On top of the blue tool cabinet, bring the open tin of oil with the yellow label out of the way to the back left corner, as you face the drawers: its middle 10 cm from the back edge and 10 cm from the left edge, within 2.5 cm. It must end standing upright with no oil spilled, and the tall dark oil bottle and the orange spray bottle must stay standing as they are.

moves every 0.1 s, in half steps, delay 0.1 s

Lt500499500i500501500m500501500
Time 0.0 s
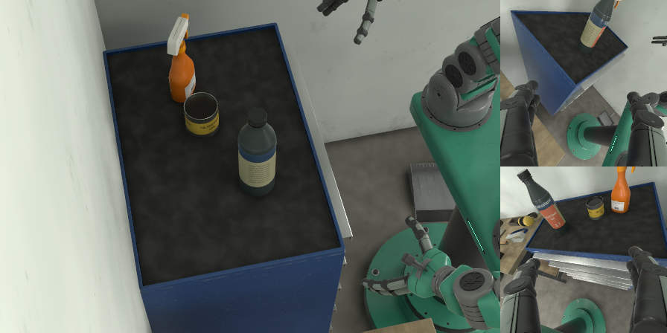C558 R550872574438559448454526585126t500425646i512574647m488574647e631800569 L567874426450558564554463576126t500575645i512426647m488426647e658815404

L494498504t500495500i500505500m500505500
L486492514498500500500i500505500m500505500
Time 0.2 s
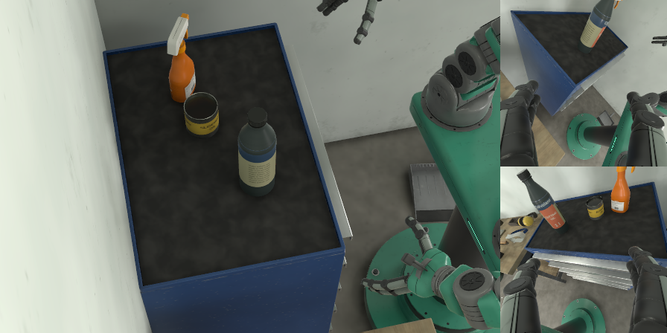C558 R551872574438559448454526585126t500425646i512574647m488574647e631800569 L567874426450558564554463576126t500574646i512427647m488427647e658815404

L470482530496500500500t500495500i500505500m500505500
L452472548494498498500t500496500i500504500m500504500
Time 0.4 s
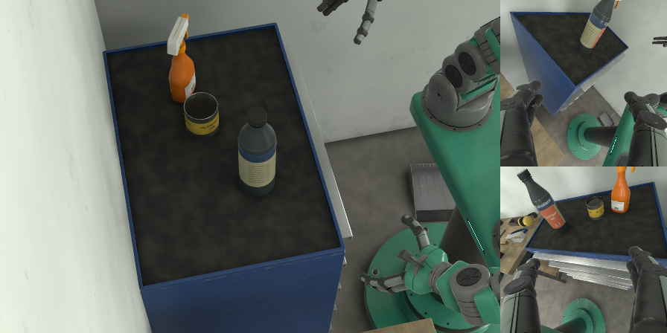C558 R551872574438559448454526585126t500425646i512574647m488574647e631800569 L565873428450559563554464576122t500570646i512431647m488431647e657814405

L438464558492498498500i500501500m500501500
L428458565492498500500t500493502i500506501m500506501
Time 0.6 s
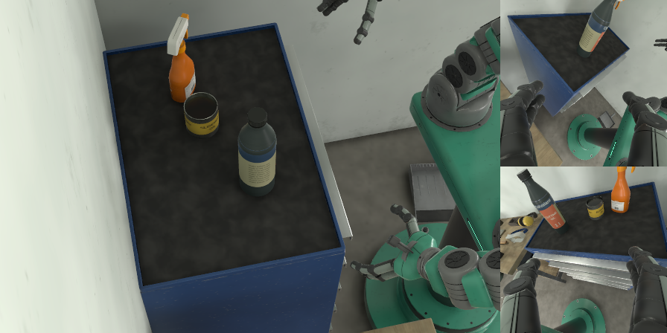C558 R551872574438559448454526585126t500425646i512574647m488574647e631800569 L559869434451561562553465577117t500568646i512434647m488434647e653811409

L424454567492498500500t500500499i500501500m500501500
L426454569492498500500t500496501i500504501m500504501
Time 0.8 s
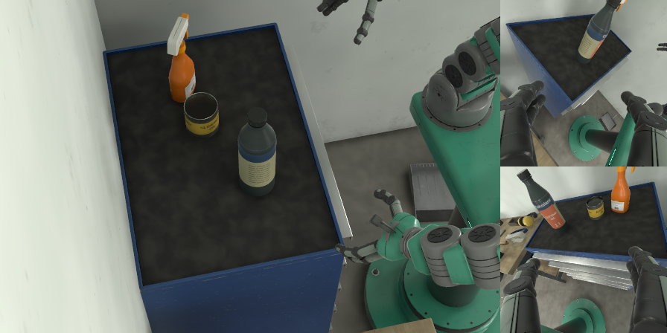C558 R551872573438559448454526585126t500425646i512574647m488574647e631800569 L551865440451564559553468578112t500565647i512436647m488436647e646806415

L426454569492498500500t500488502i500510502m500510502
L424454567494496500500t500501499i500499499m500499499
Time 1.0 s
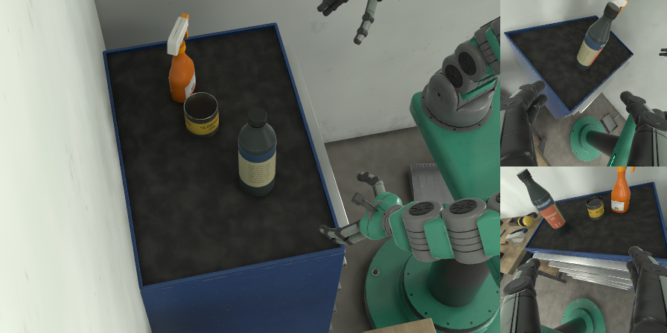C558 R551872573438559448454526585126t500425646i512574647m488574647e631800569 L543860448451566557553470580109t500564646i512437648m488437648e639802421

L422456567494496500500
L422460569492498500500t500508498
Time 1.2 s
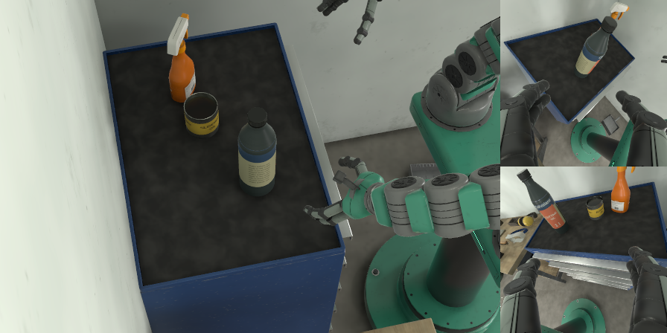C558 R551872573438559448454526585126t500425646i512574647m488574647e631800569 L535855454451568555551472581104t500561647i512439648m488439648e632798428

L422460569492498500500
L425462571492496500500
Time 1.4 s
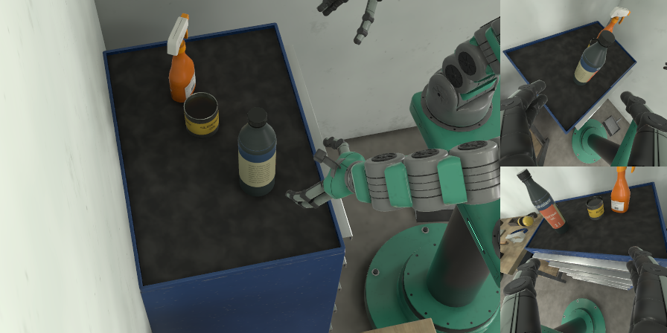C558 R551872573438559448454526585126t500425646i512574647m488574647e631800569 L527850462452570552551474582113t500566646i512436647m488436647e624796435

L423466573492496500500i500499500m500499500
L423472575492496500500
